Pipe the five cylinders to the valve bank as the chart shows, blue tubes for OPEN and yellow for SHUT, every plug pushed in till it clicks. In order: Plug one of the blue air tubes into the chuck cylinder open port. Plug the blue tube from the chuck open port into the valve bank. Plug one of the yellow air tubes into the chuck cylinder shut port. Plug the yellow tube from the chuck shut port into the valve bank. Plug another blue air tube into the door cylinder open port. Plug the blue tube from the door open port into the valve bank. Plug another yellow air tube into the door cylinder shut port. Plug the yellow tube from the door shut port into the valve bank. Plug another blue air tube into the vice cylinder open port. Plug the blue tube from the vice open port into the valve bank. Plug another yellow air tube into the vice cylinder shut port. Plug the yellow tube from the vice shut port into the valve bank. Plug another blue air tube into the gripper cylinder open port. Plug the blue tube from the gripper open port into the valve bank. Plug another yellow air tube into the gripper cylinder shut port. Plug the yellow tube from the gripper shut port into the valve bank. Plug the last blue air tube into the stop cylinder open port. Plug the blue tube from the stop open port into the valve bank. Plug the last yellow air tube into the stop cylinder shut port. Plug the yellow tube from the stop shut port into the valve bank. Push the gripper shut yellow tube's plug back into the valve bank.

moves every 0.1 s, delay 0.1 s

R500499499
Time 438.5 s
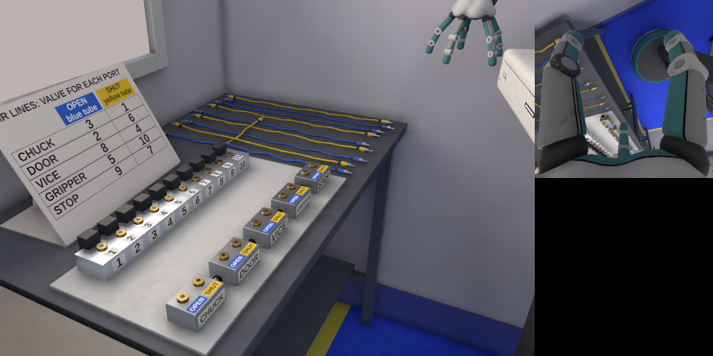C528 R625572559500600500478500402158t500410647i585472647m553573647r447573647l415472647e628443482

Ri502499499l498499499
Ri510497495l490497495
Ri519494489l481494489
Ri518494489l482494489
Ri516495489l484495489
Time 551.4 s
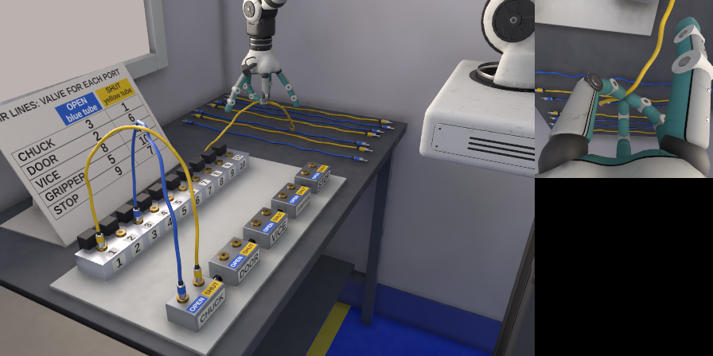C528 R495607564500600500483500599003t500491634i596469642m506507635r494508635l409470645e552484504

R539503480499536500500i495502502l500500499
R536505481500532499500
R523504488500520499500
R508501496l501501501
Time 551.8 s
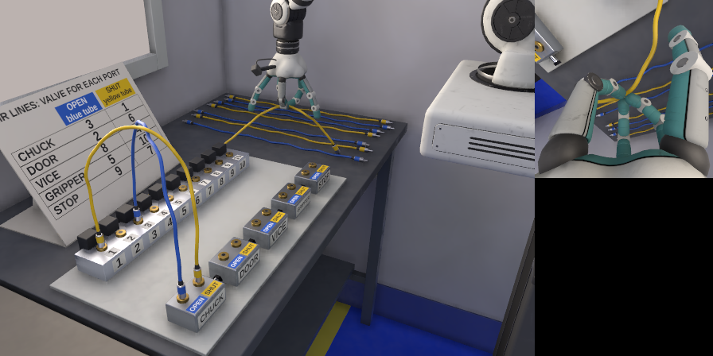C528 R512608555500600500536500593003t500491634i589471645m506507635r494508635l410470645e559473500

R501499499500501500500
hold
hold
R501499500
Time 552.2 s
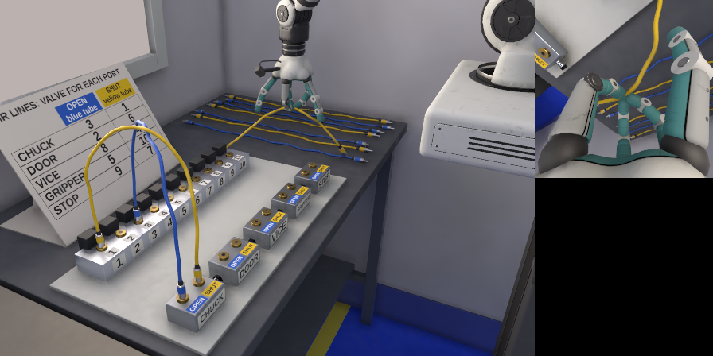C528 R514608554500600500542500591003t500491634i589471645m506507635r494508635l410471645e560472500

hold
hold
R503495497500506500500
R505493494500512500500
R505496494500512500500
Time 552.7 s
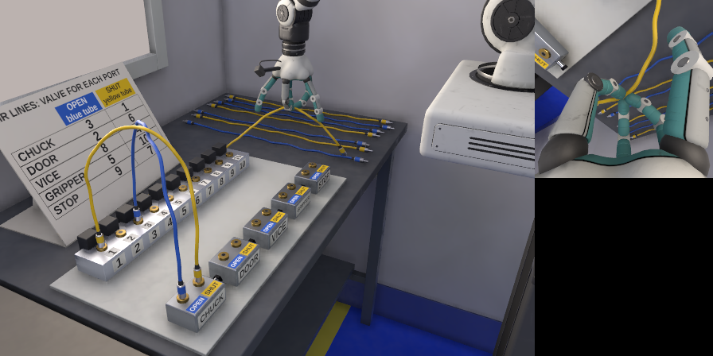C528 R514608554500600500545500589003t500491634i589471645m506507635r494508635l411471645e561472499

R504502495499510500500
R503509497499507500500
R502516498500505500500
R499521500500504500500
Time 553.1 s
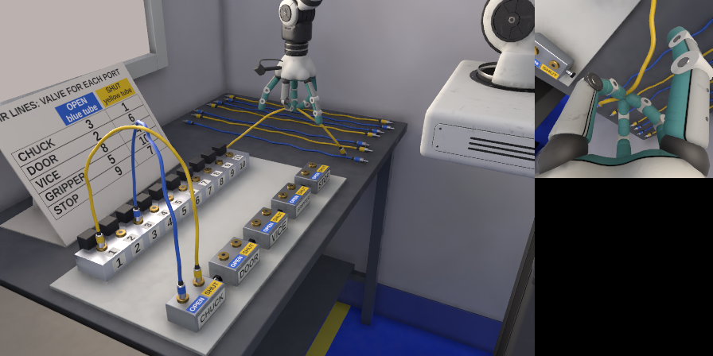C528 R516609552500600499558500581003t500491634i589471645m506507635r494508635l411471645e561472499

R497523501
R496525503
R495526503
R495526503
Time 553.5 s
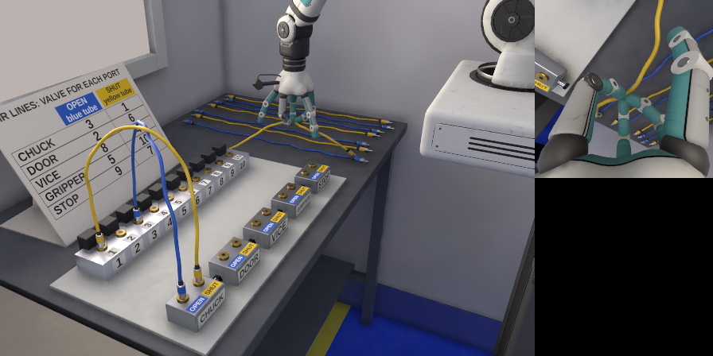C528 R514619553501600499561500579003t500491634i589471645m506507635r494508635l411471645e557478503

R495525503501499501500
R496524502
R496523502500498501500
R497521501500498500500
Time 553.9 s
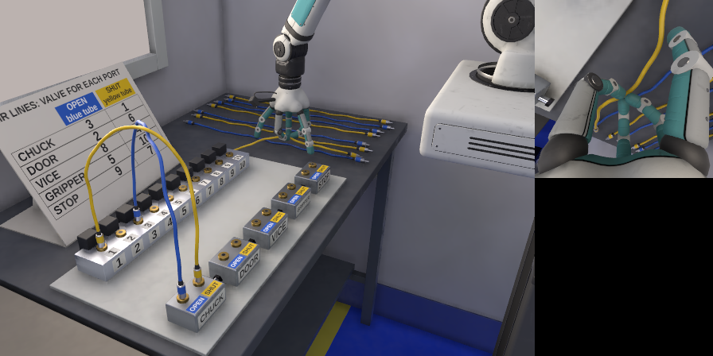C528 R512631554500600499561500580003t500491634i589471645m506507635r494508635l411471645e553487507

R499518501
R499515500501499500500
R500512500
R501506500
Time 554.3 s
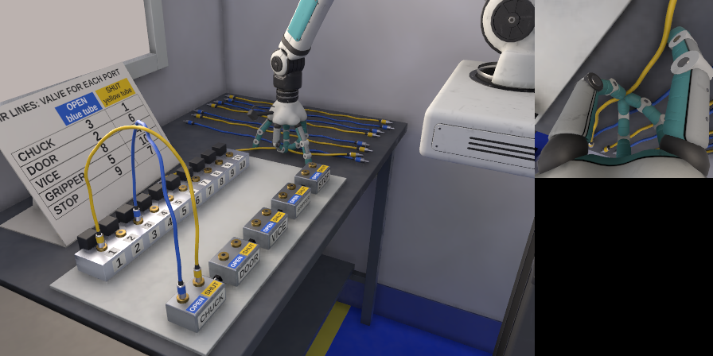C528 R511640555501600499559500581003t500491634i589471645m506507635r494508635l410471645e550495510

R502505499500500500500i500500501
hold
hold
R501505498t500510491i502500499m493493492r506492492l500500499
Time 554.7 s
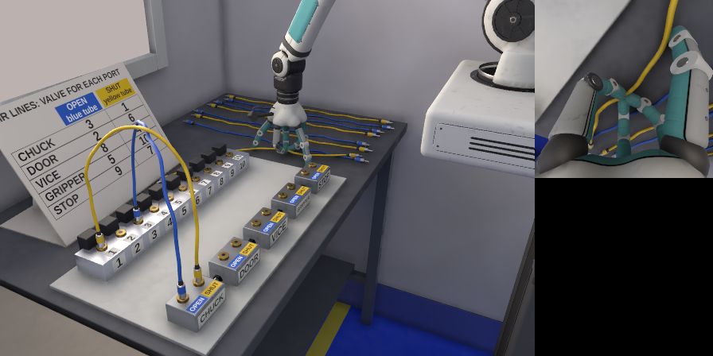C528 R510640555499600499558501581003t500491634i589471645m506507635r494508635l409470644e550495510

Rt500502495i507498496m498499495r502498495l492497495
Rt500494497i514496492m503506498r497505497l482494488
Rt500491499i520494487m505508499r495506499l486496491
Rt500491500i517495488m505508500r495507500l492498494
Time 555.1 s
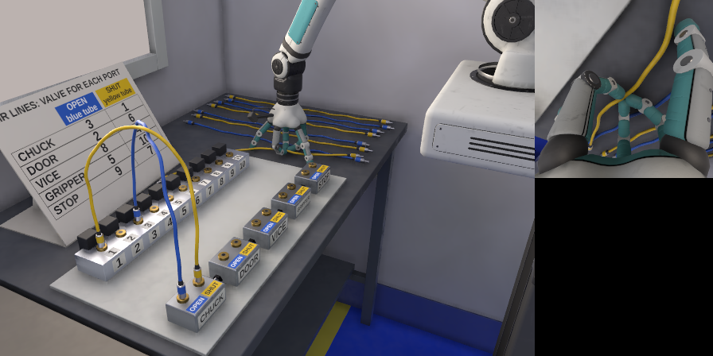C528 R510641555499600499558501581009t500487632i599468639m507509632r493511632l397466637e550496510

Rt500495501i513496489m503504501r497504501l492498493
Rt500499500i505498495l494498495
Ri501499499
Ri499500501
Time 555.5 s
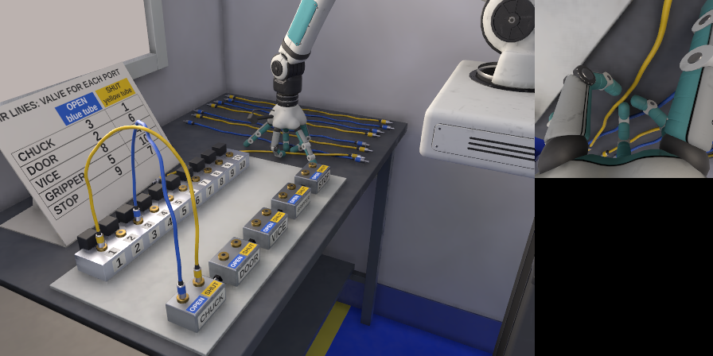C528 R511642555500600500558500581022t500481633i614463628m511515633r489515633l388464630e550496510

hold
hold
R501487500
R501475500
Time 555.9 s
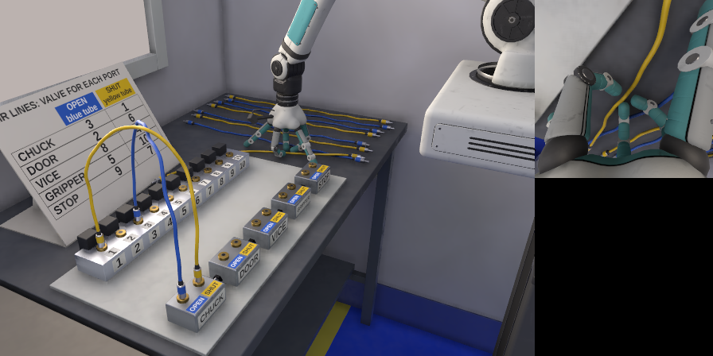C528 R511641555500600500558500581022t500481632i613463629m511515633r489515633l387464629e550496510

R502467499500498500500
R504466499500495500500
R508471500500486500500
R512479501499476500500
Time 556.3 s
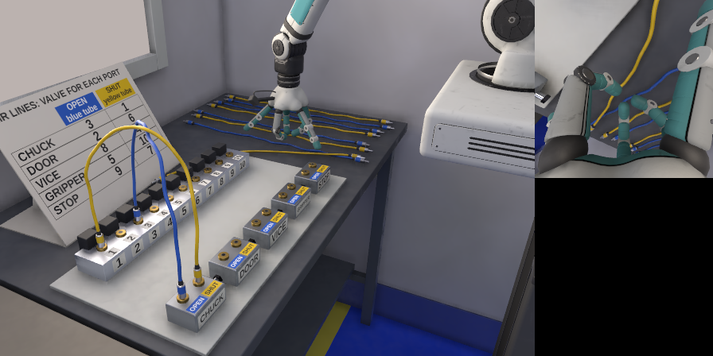C528 R512627555500600500553500585022t500481632i613463629m511515633r489515633l387464629e553486507

R517487501499466500500
R520493501500459500500
R521495500500457500500
R522495500500456500500
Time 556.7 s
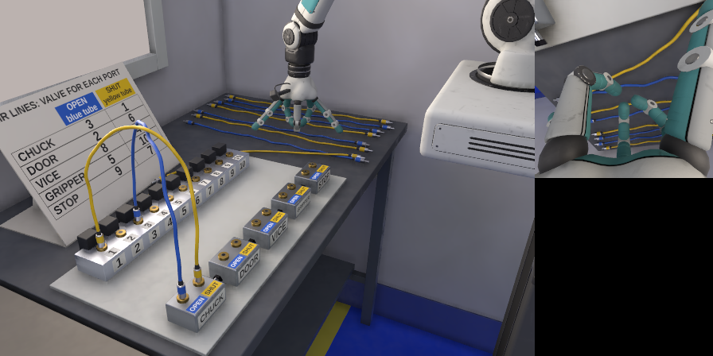C528 R519622555500600499501501600022t500481632i613463629m511515633r489515633l387464629e558480506

R521494501500456500500
R521495500500456500500
R521495500500456500500
R522495500501457500500
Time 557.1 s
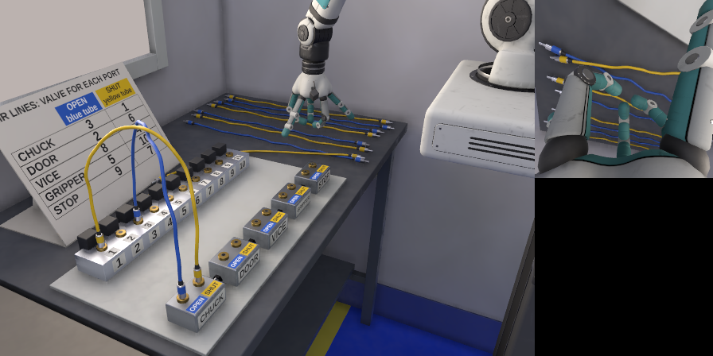C528 R528620556500600499438500578022t500481632i613463629m511515633r489515633l387464629e563476506

R521497499501456500500
R520498497500456500500
R520501494500456500500
R520503492500456500500
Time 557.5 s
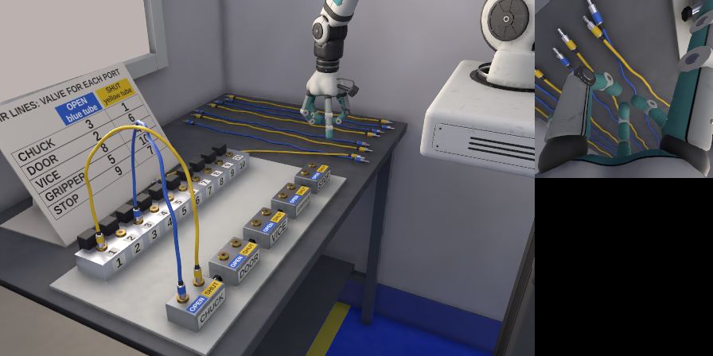C528 R537619555499600499403500522022t500481632i613463629m511515633r489515633l387464629e568473506

R520504492500457500500
R519504492500457500500
R520504491501456500500
R520504491501456500500
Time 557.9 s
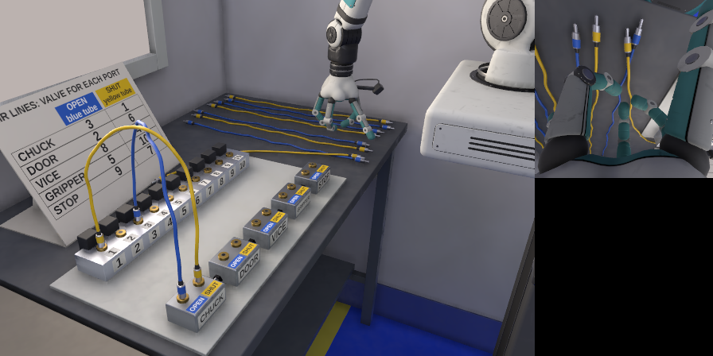C528 R546622552499600499410499457022t500481632i613463629m511515633r489515633l387464629e571471506

R519505491500458500500
R517508492500461500500
R514515493500469500500
R509520496500479500500
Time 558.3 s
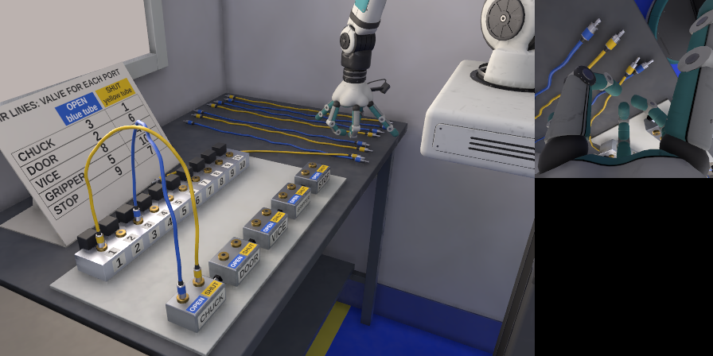C528 R553625548499600499452499412022t500481632i613463629m511515633r489515633l387464629e574471507

R505514497500490500500
R502504499501497500500
hold
R501499499
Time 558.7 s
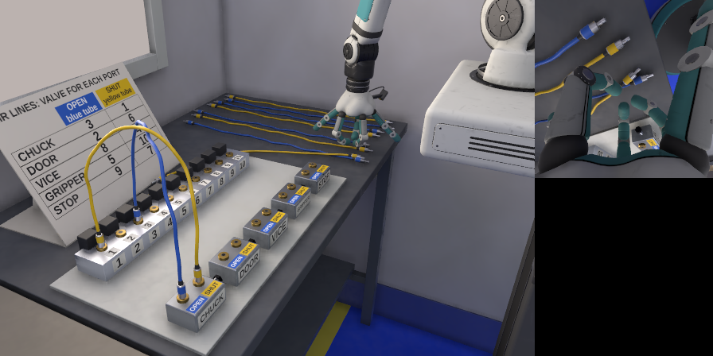C528 R555630548500600500465500406022t500481632i613463629m511515633r489515633l387464629e574474511

hold
hold
R484499503500498500500
R467499506500495500500
R461499508500494499500
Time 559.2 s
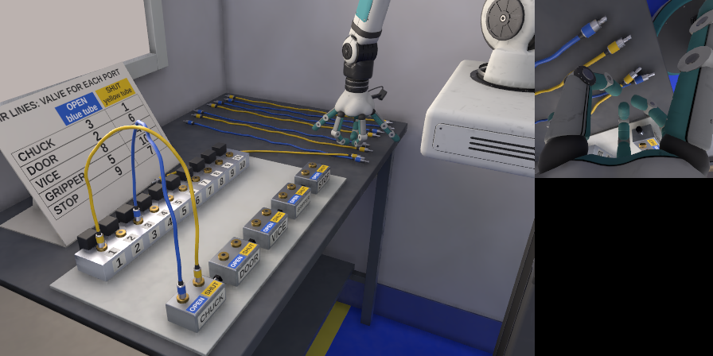C528 R553630548500600500466500406022t500481632i613463629m511515633r489515633l387464629e572475510

R462499508500494500500
R463499507500495501500
R463499507500495500500
R463499507500494500500
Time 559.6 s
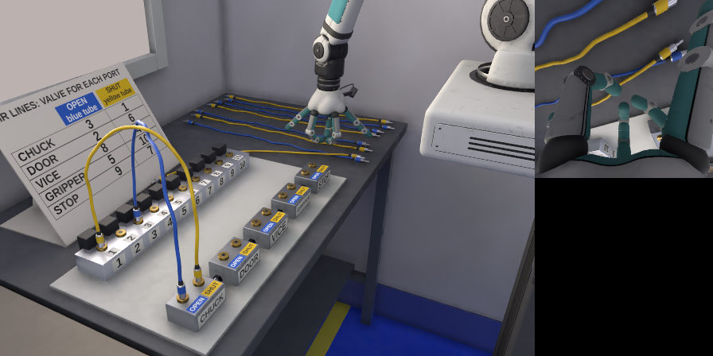C528 R535630552500600500474500403022t500481632i613463629m511515633r489515633l387464629e564479509

R466499507500494501500
R479499504
R493499501
hold
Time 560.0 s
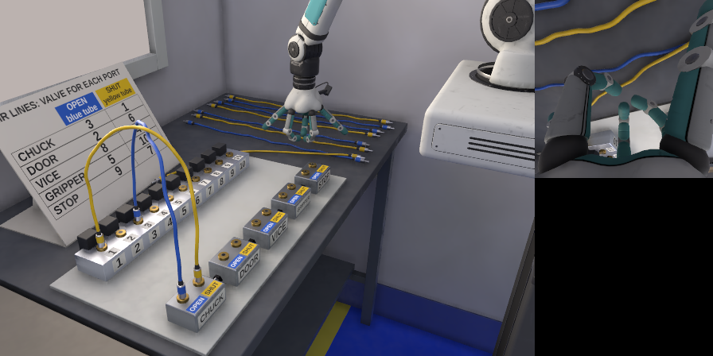C528 R521630555501600499481499402022t500481632i613463629m511515633r489515633l387464629e557484508

hold
hold
hold
R501514496
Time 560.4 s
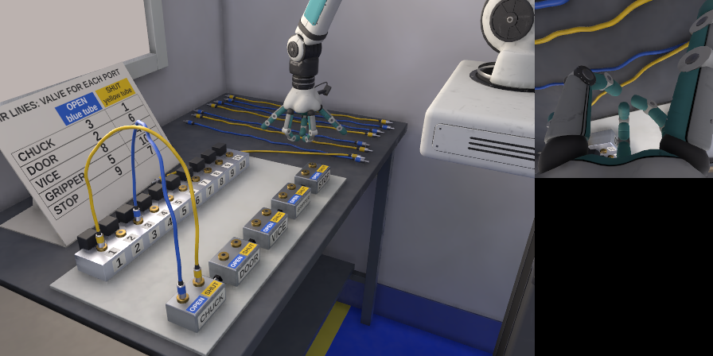C528 R521630555500600499481499402022t500481632i613463629m511515633r489515633l387464629e557484508

R501526492
R501526492
R500518495
R501512497
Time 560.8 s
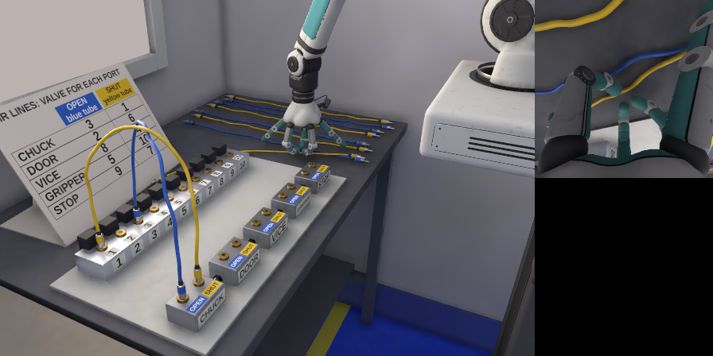C528 R521640552500600499481499402022t500481632i613463629m511515633r489515633l387464629e555490510

R501508499
R501504500501500500500
R501502500
Rr500499500
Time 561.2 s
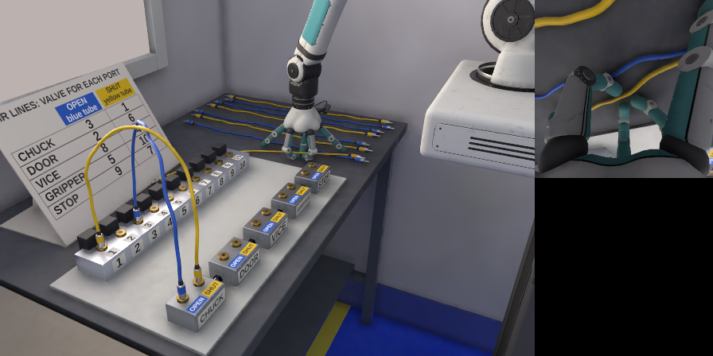C528 R521643552500600500481500402021t500482632i613463629m511515632r489515632l387464629e554492511

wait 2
Rt500503501m498498501r502498501
Rt500504501m497496501r503497501
Rt500505500r503496500
Rt500505500m497496500r503496500
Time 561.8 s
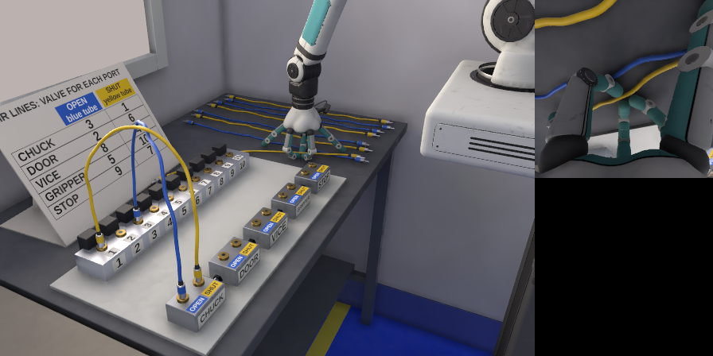C528 R521643552500600500481500402014t500485633i613463629m509512633r491512632l387464629e554492511

Rt500505500m497496500r502496500
Rt500505500m497496500r502496500
Rt500505500m497496500r503496500
Rt500500499m496496500r503496500
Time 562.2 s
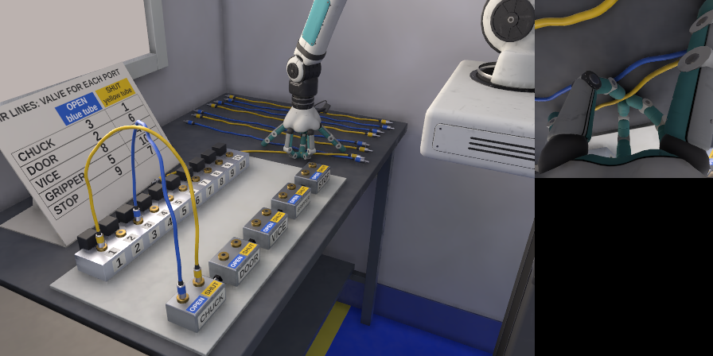C528 R521642552500600501481501402006t500489633i613463629m507509633r493509633l387464629e554492511

Rt500499499m499500499r503497500
Rt500505497i499500501m497497497r503497497l501500501
Rt500510494i496501503m495495495r505495495l506502505
Rt500512492i493502506m494492493r506493493
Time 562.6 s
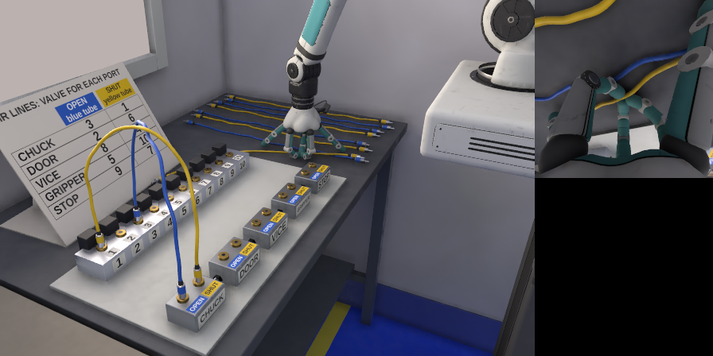C528 R521642552500600500481500402004t500489633i612463630m507508633r494507633l388464630e554492511

R501499499i494502505r506493493l506502505
R501492498i494502505l506502505
R501482499i494502505l506502505
R501473500i494502505l506502504
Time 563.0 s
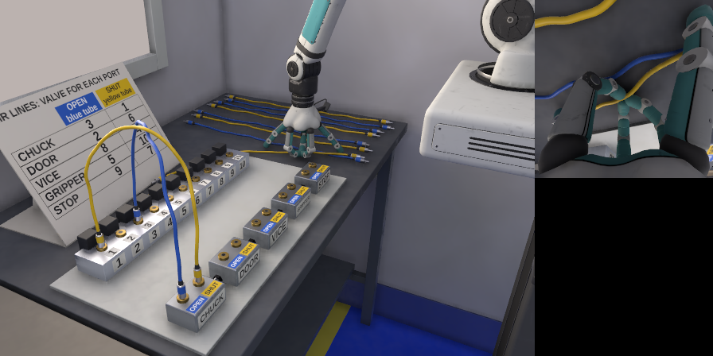C528 R521640552500600500481500402003t500490633i605466636m506507632r494508633l395466636e554491511

R502469499i494502504l506502504
R501465499i496501503l507502504
R501462499i498501501l507502504
R501462499499501500500i498501501l507502504
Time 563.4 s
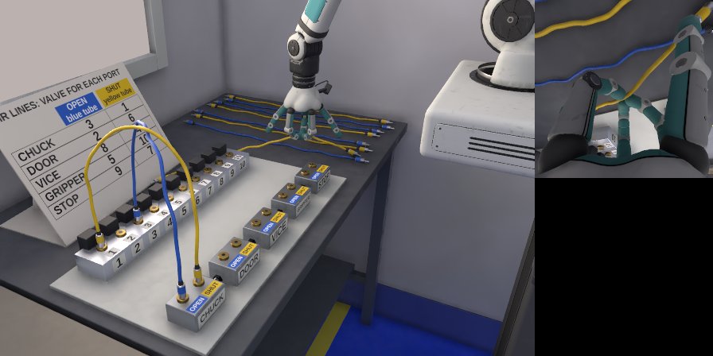C528 R521626552500600500481500402003t500490633i599467640m506507632r494508633l403469641e557482506

R501467497499504500500i500501500l506502503
R500474494500510500500i503499498
R500482490500516500500l503501501
R500489487500521500500
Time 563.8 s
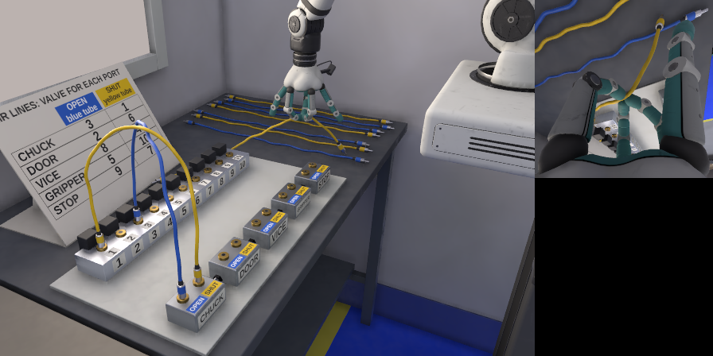C528 R521613550500600500470500404003t500490633i596469643m506507632r494508633l410471645e562472500

R501495489500519499500
R500498494500510500500
R501499498
R501499500499500500500
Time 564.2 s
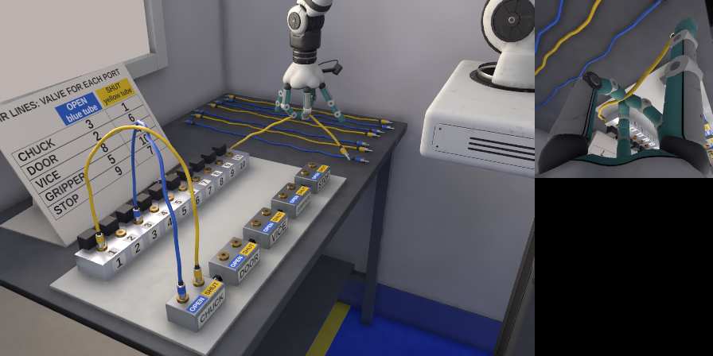C528 R521611546500600500451500413003t500490633i597468642m506507632r494508633l411471645e562469497

hold
R501499500500500500500
R501499499
hold
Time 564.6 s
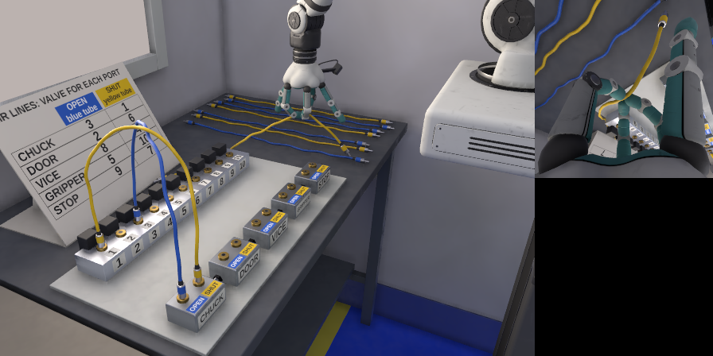C528 R521611546500600500451500413003t500490633i597468642m506507632r494508633l411471645e562469498

hold
hold
hold
hold
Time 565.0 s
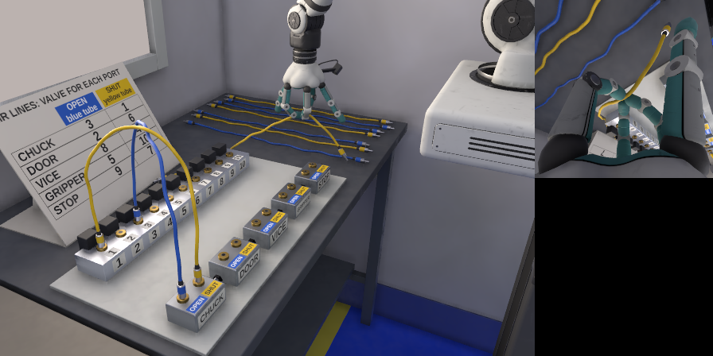C528 R521611546500600500451500413003t500490633i597468642m506507632r494508633l411471645e562469498

hold
hold
hold
hold
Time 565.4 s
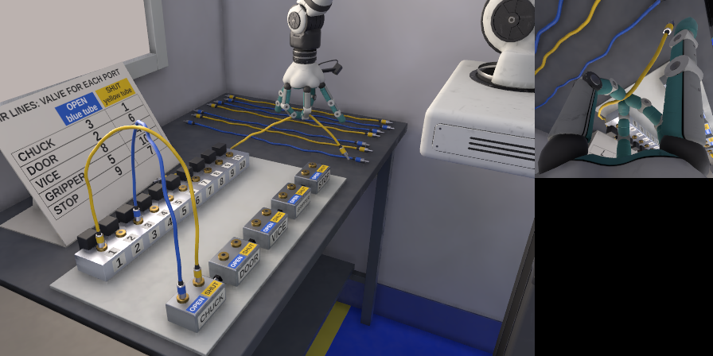C528 R521611546500600500451500413003t500490633i597468642m506507632r494508633l411471645e562469498

hold
hold
hold
hold
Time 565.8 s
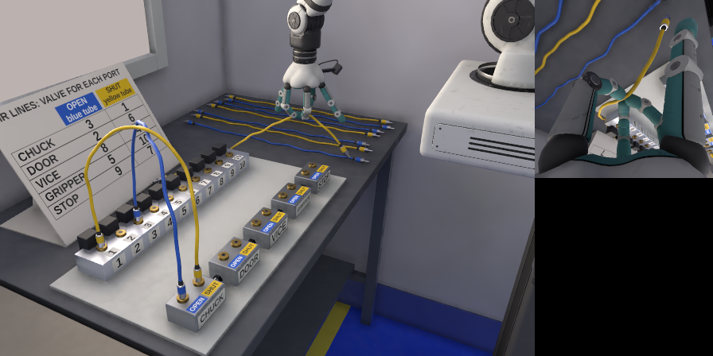C528 R521611546500600500451500413003t500490633i597468642m506507632r494508633l411471645e562469498

hold
hold
hold
hold
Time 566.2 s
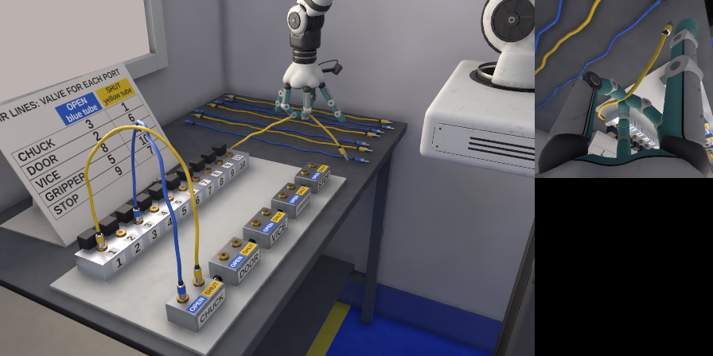C528 R521611546500600500451500413003t500490633i597468642m506507632r494508633l411471645e562469498

hold
hold
hold
hold
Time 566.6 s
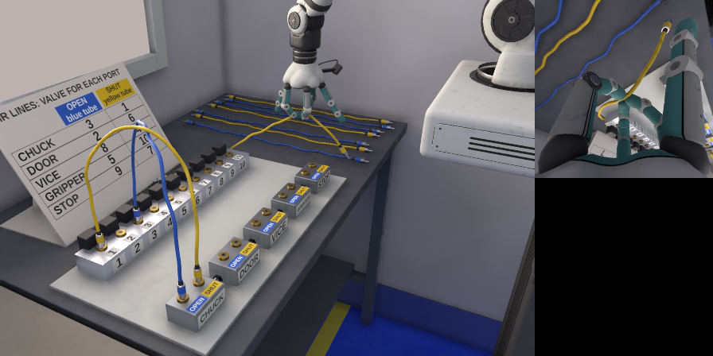C528 R521611546500600500451500413003t500490633i597468642m506507632r494508633l411471645e562469498

hold
hold
hold
hold
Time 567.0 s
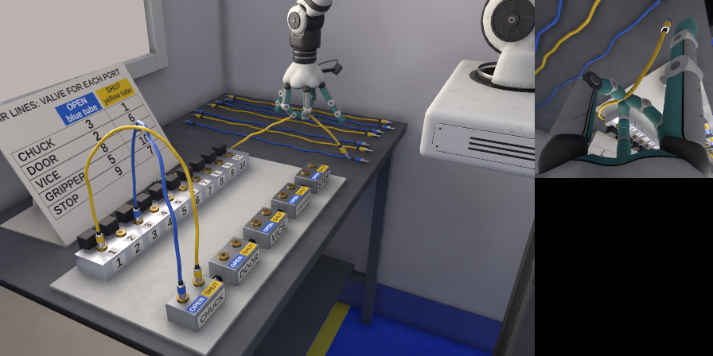C528 R521611546500600500451500413003t500490633i597468642m506507632r494508633l411471645e562469498

hold
hold
hold
hold
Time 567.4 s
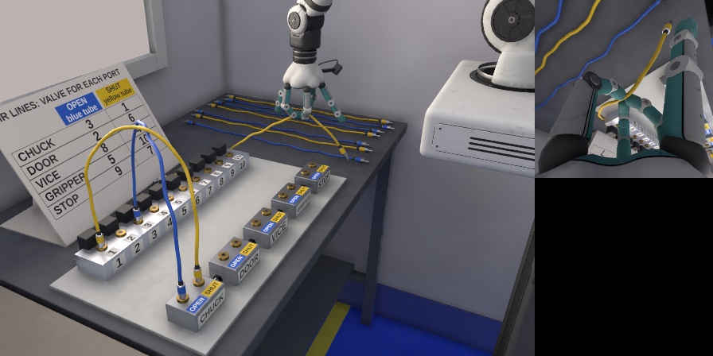C528 R521611546500600500451500413003t500490633i597468642m506507632r494508633l411471645e562469498

hold
hold
hold
R502506498500504500500
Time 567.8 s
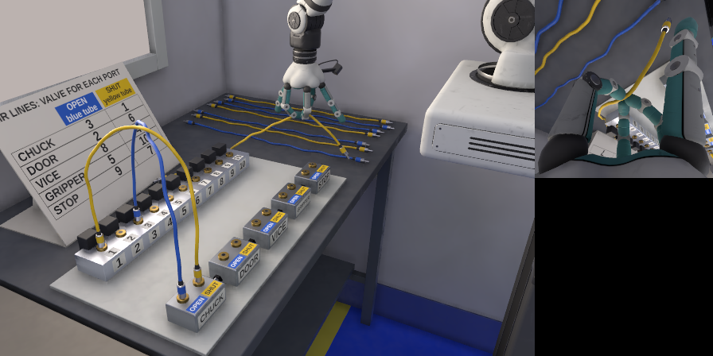C528 R521611546500600500451500413003t500490633i597468642m506507632r494508633l411471645e562469498

R504513497500508500500
R504516497500508500500
R502516498501507500500
R500518499501505500500
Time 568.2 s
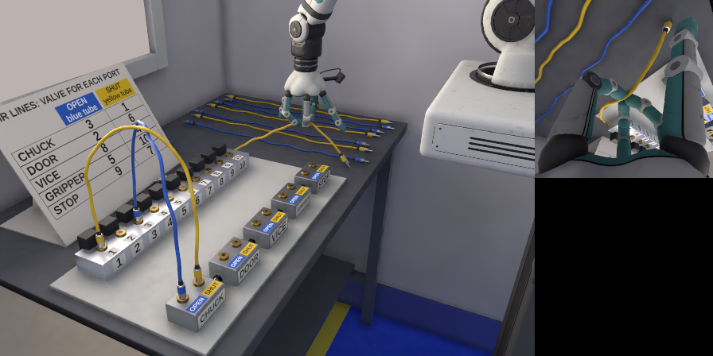C528 R522617545500600500442500419003t500490633i597468642m506507632r494508633l411471645e561471499

R498521500500503500500
R496522502
R495523503
R495523503
